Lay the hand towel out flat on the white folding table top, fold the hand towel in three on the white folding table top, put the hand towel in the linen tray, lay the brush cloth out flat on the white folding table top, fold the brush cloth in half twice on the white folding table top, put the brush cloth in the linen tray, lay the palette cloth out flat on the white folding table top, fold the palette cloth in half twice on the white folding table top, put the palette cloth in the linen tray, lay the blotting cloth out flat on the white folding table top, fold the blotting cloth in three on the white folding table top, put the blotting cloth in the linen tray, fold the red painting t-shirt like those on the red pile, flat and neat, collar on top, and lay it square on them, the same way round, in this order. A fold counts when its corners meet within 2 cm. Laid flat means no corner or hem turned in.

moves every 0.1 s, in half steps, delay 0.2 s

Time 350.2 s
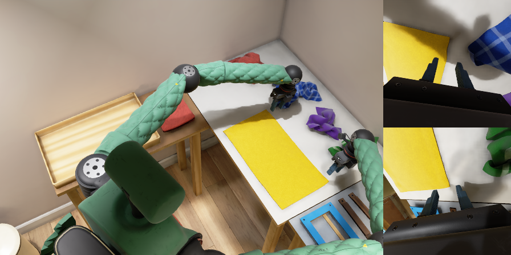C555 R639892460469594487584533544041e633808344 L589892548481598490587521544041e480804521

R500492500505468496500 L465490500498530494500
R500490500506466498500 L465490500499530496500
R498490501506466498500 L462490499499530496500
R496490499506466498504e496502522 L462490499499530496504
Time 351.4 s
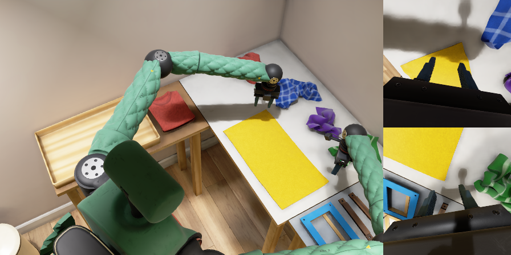C555 R640885461489599489540515590053e634803342 L571886548491600498599509487053e453796533

R500490500506466498500 L465490500499530496500
R498494501506468498500 L466494498497530497500
R498492501506466498500 L464490498499530496500
R498490501506466498504 L466490500499530496504
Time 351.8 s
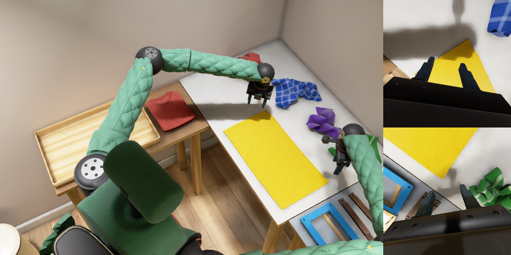C555 R640884461493599491516510598058e634801341 L563884548493600500593506465058e444795536

R498490499508468498500 L466492498499530496500
R498490501508468498500 L466492498499530496500
R498490501505466496500 L464492498499530496500
R498492501505466496504 L464492498499532496504
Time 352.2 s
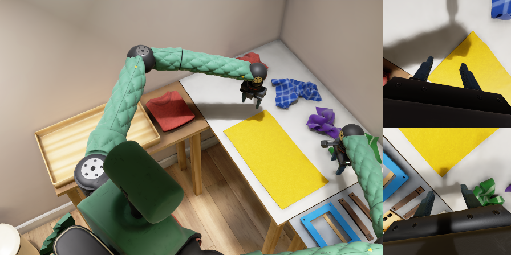C555 R640883461496600495491505600062e634801338 L557883548496600500583503444062e436794538

R498492501506468498500e499502511 L464494498499530496500
R498492501506468498500 L464492498499530496500e478504503
R498490501506476498500 L472494498499522496500
L487492500
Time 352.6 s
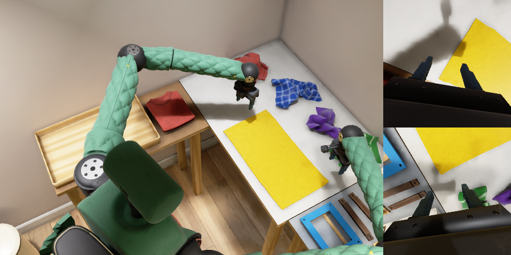C555 R639882461499600498467501594066e634800337 L550882548499600500568500427066e427794539

hold
hold
R499498498
hold
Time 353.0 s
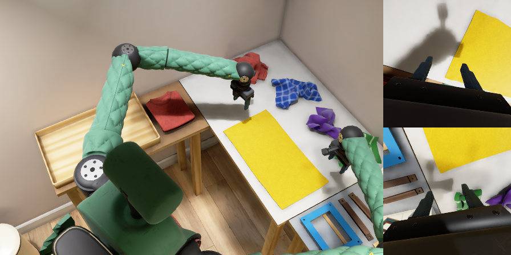C555 R639881461500600501457499590066e635800335 L546881548501600499561499421066e423793539

hold
R499496496
hold
hold
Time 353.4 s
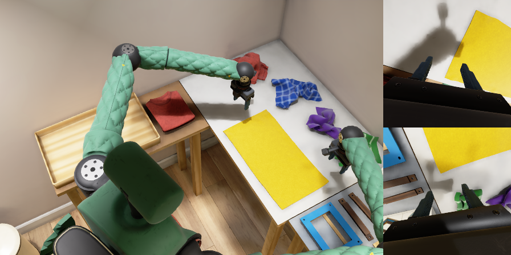C555 R639881461500600501457499590066e635800335 L546882548501600499561499421066e423793539

hold
R474504531500498500500 L498504471500502500500
R451510561 L497512442500504500500
R438514577500496500500e484520599 L495516428500506500500
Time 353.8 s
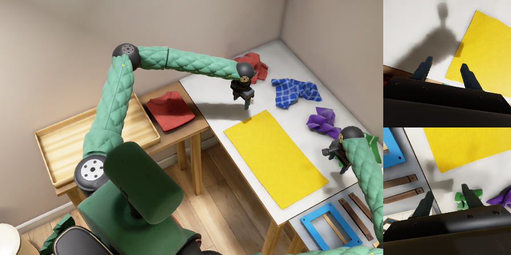C555 R640881461500600501458499591066e635800335 L546882547501600499561499421066e423793539

R441512574 L496514430500506500500
R442514570500498500500 L496510430500506500500
R441518568500498500500e476522593 L495514428498504501500
R444514571500496500500 L498512430498504501500
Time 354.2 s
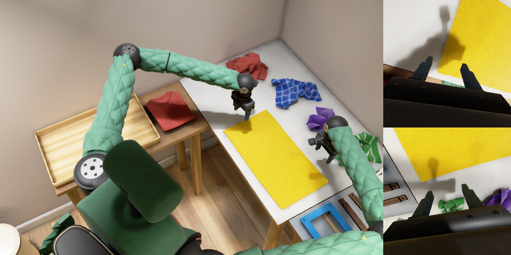C555 R627884477499600500456499590066e632802350 L546885532501600499558499418066e423793539

R443514574 L500514429500506500500
R441514576502496499500e465522598 L501516427500506500500
R443516574 L501516427500506500500e532516497
R446512571 L499514427500506500500
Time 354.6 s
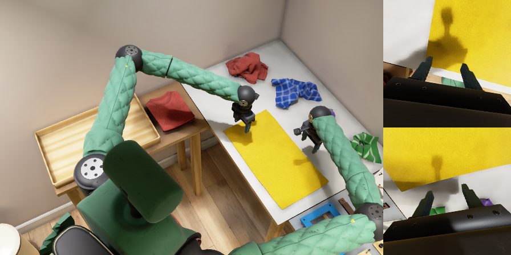C555 R616888493499600500454500589066e628805366 L546889518500600499555499416066e425795539

R446510571500498500500 L497512428500506500500
R448514564500496500500 L495516435
R455518558e455524578 L500518444500504500500
R463522544 L501524454
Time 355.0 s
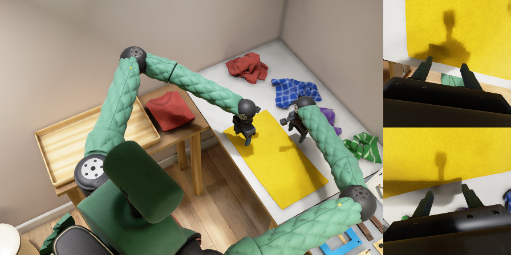C555 R604892509499600500452500588066e621808383 L545893503500600499551499414066e430797539

R472526533 L501528460
R480532523 L501532468
R484530517 L505530475
R494518508 L502518487
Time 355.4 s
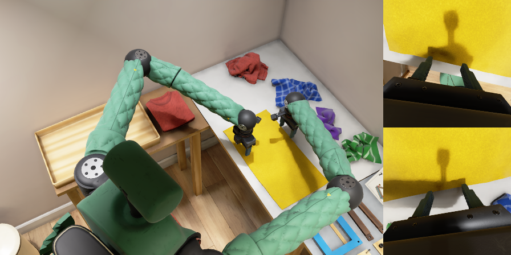C555 R597898518499600500451500587066e614811394 L545898494500600499550499413066e434800538

R497504503 L500506494
hold
hold
hold
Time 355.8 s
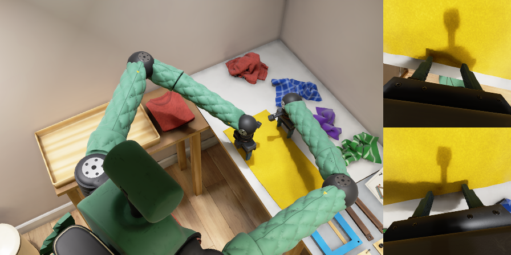C555 R595902520499600500451500587066e612814397 L546902492500600499550499413066e436803537

hold
L501498498
R501498498 L503498497
hold
R501496496
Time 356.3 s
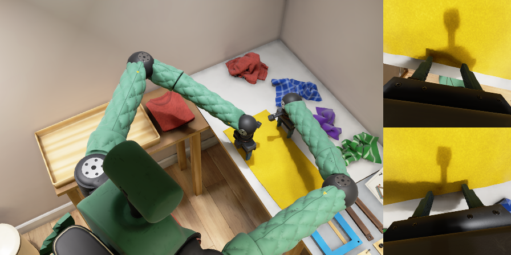C555 R595902520499600500451499587066e612814397 L546902492500600499550499413066e436803537

hold
hold
R498502499 L501502498
R498508499 L501506498
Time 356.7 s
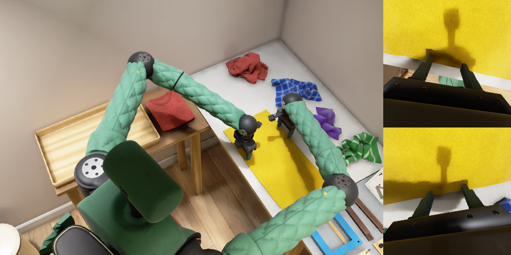C555 R596902520499600500451499587066e612814397 L546902492500600499550499413066e436803537

R498512499 L499510498
R499510498 L499508498
R499506498 L499504498
hold
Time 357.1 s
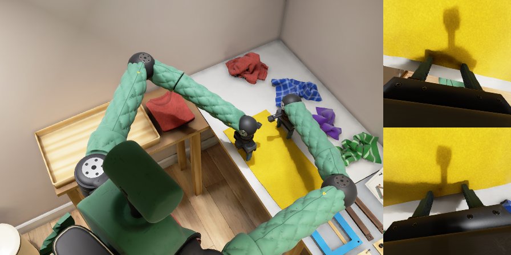C555 R595904520499600500451499587066e611815397 L546904492500600499550499413066e437804537

R499496496
hold
hold
hold
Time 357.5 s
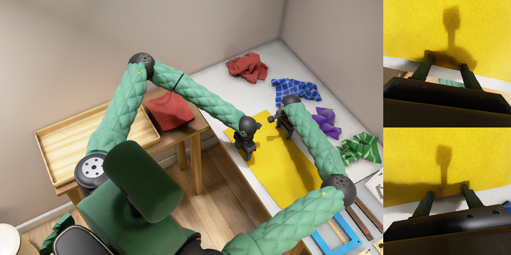C555 R595905520499600500451499587066e611816397 L546905492500600499550499413066e437805537

R499498498 L499498498
R499502498 L499502498
R499504498 L499504498
R501504496 L499504496
R501504496500500500492 L499504496500500500492
R499504498
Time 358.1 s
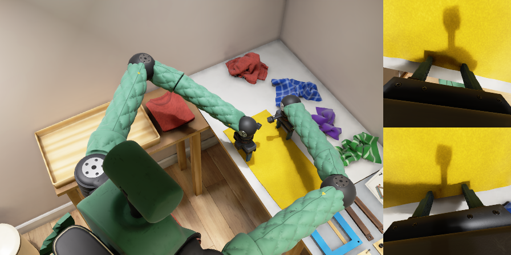C555 R595905521499600500451499587066e611817398 L546905492500600499550499413066e437805537

R499504498
L499504498
hold
hold
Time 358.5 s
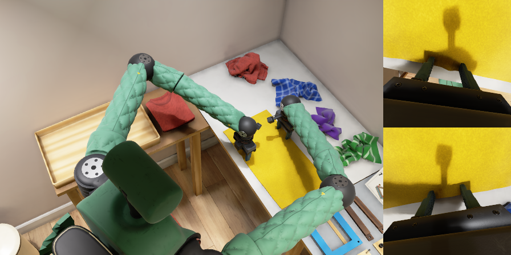C555 R595906520499600500451500587058e611817398 L546906492501600499550499413058e437805537

R499506496500500500492 L501504498500500500492
hold
R499504496
hold
R499504496500500500493 L499504498500500500493
hold
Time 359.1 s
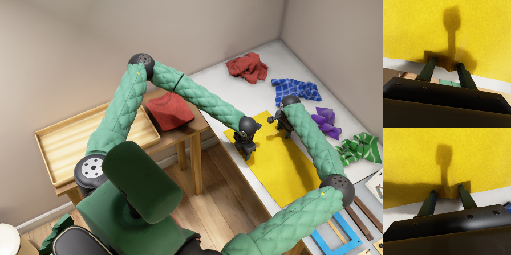C555 R595906520500600500451500587051e610817398 L546906492500600499550499413050e437805537

L499502496
hold
R499502496500498500492 L499504496500500500492
hold
R499504496
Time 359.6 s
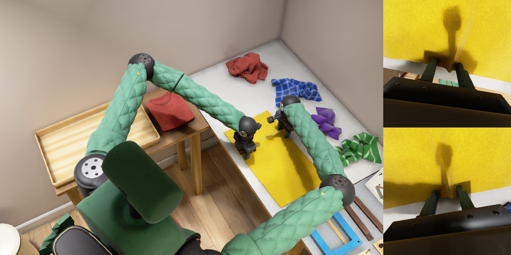C555 R595906521500600500451500587044e610817398 L546906492501600499550499413044e437805537

hold
R499504496500500500492 L499502498498500501492
hold
L499504498
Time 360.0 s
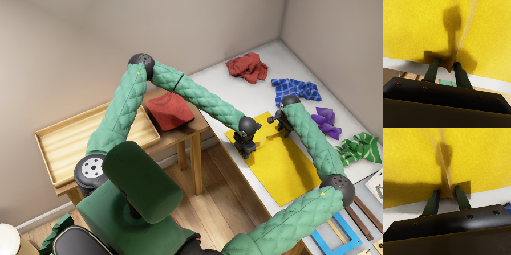C555 R595906521500600500451500587029e610817398 L546906492501600499550499413029e437805537

hold
R499504496500500500492 L499504496500500500493
hold
hold
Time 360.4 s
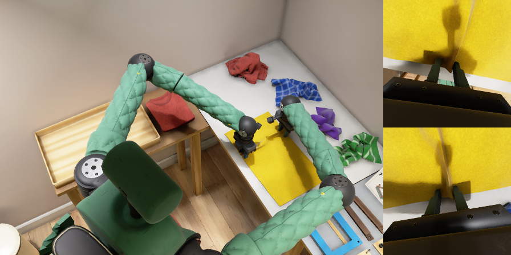C555 R595906521500600500451500587023e610817398 L546906492501600499550498413023e437805537

hold
R501504496501500502490 L499504496500500500490
R501504496501500502490 L499504496500500500490
R501504496 L499504498500500500492
L499504498501500502493
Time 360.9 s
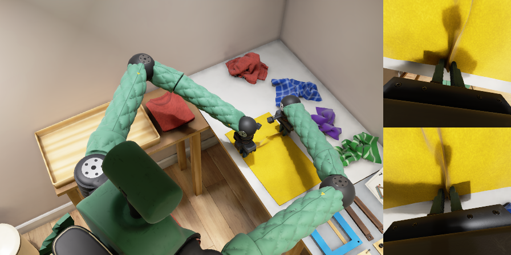C555 R595906521499600500451499587014e611817398 L546906492501600499550498413015e437805537

R501504496500500500494
hold
hold
hold
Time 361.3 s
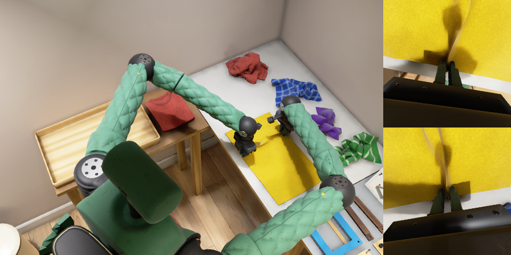C555 R595906521499600500451499587009e611817398 L546906492500600499550499413008e437805537

hold
hold
hold
hold
hold
hold
hold
hold
hold
hold
hold
hold
hold
hold
hold
R499506496
hold
R501504496
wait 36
R503490491499500498500 L502490491
R509472483 L506474484502502499500
R513460475499500498500 L511464476
R512454471 L513458473502500499495
R512456469500500500495 L514456471
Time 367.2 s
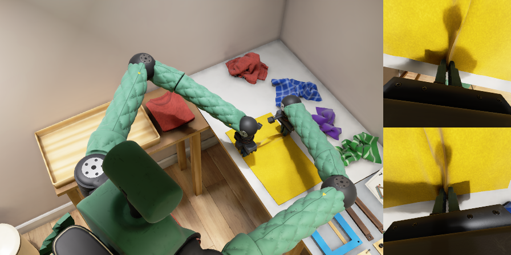C555 R596904519500600500451500587007e612816396 L547904491500600499550499413007e438804537

R516454470 L515454468
R516452470e511480486 L515454468
R516450470 L516452470
R516450470 L514450469
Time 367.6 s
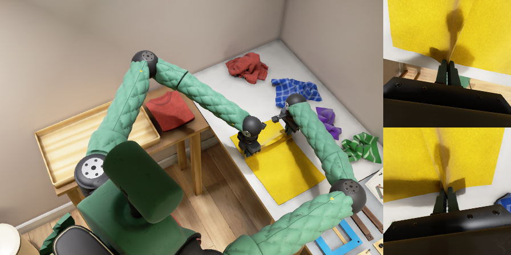C555 R599895513500600500451500587005e616811390 L550895485501600500550500413005e441801536

R518450470 L515448468
R515450468 L517448466
R517454466 L516452464e534480490
R518458463 L518458461
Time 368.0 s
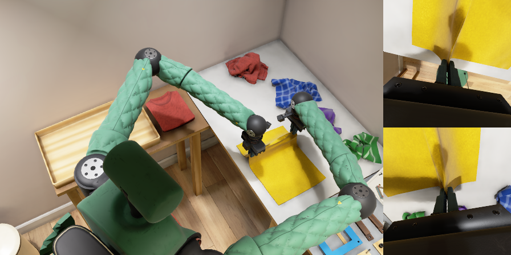C555 R603885508500600500451500587005e621805383 L553885479501600500550500413005e445796535

R523462464e510486478 L518462461
R520470463505500503500 L520470461503500503500
R520476463510500505500 L521478460511500507500
R523484458515500508500 L521486460515500508500
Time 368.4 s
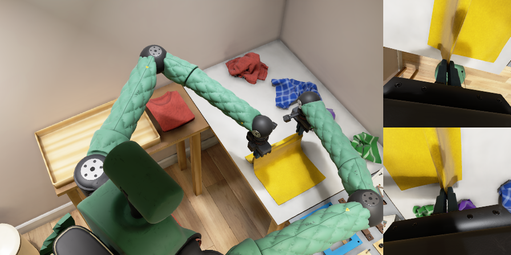C555 R607876500500600500451500587005e624801375 L557876472501600500550500413005e452791533

R521490458516500510500 L521490460515500508500
R521496460516500510500 L520498461516500510500
R518502463517500509500 L517502459518500511500
R518508463520500511500e513528440 L518508461520500511500
